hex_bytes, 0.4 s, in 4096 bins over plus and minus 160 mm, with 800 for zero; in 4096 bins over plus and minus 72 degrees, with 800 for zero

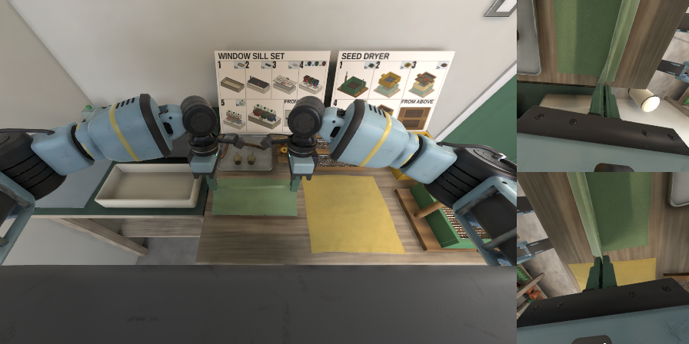R 102 449 276, -1 97 -24, 1 24 97, 3. L -130 451 281, 0 97 -24, -2 -24 -97, 2. Base. Head 0 54. Camera 543, 0 81 59, 100 0 0

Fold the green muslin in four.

7EFB1194B8EA8047FFF6A8024D794C7227FB7FFFFF800800800800800
